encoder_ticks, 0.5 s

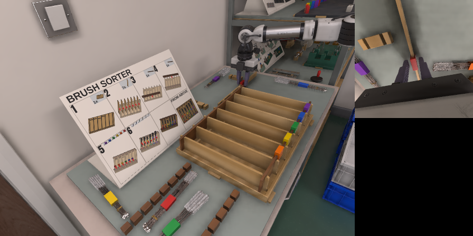R joints 50 93 -96 66 -85 85 -74, 851 -194 840, 0 0 -100, -100 0 0, 26. Torso joints 597. Base. Camera 455 673 1308, 58 -57 -58, -75 -65 -10
2623,3102,952,2802,1080,3020,1200,26,597,0,0,2048

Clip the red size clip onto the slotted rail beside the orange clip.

2622,3101,952,2801,1080,3020,1200,0,597,0,0,2048
